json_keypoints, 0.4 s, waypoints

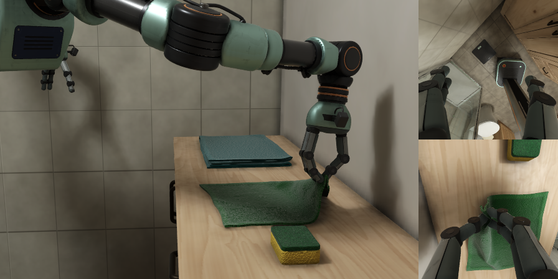R 357 -649 94, -17 3 -99, -73 67 14, 0, tips 0 -10 145, 12 5 146, -12 5 147. L 411 360 216, 0 0 -100, 0 -100 0, 126, tips 0 75 145, 12 -74 147, -12 -74 147. Camera -520 -1102 348, 75 64 -19, 65 -76 0
{"right": {"points": [377.0, -652.4, 212.0, 364.5, -655.2, 92.3, 349.9, -641.9, 95.2], "thumb": [0.0, -9.8, 144.9], "index": [11.5, 4.7, 146.3], "middle": [-11.5, 5.0, 146.7]}, "left": {"points": [411.5, 360.3, 335.6, 411.2, 287.3, 215.6, 411.3, 433.4, 215.7], "thumb": [0.0, 75.2, 145.4], "index": [11.5, -74.1, 146.5], "middle": [-11.5, -74.1, 146.5]}}

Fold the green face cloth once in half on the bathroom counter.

{"right": {"points": [349.1, -606.2, 215.0, 311.3, -608.2, 100.7, 297.2, -595.3, 106.8], "thumb": [0.0, 17.7, 128.4], "index": [11.5, -17.3, 133.8], "middle": [-11.5, -17.6, 134.1]}, "left": {"points": [411.1, 361.1, 335.7, 411.0, 288.0, 215.6, 411.1, 434.1, 215.7]}}
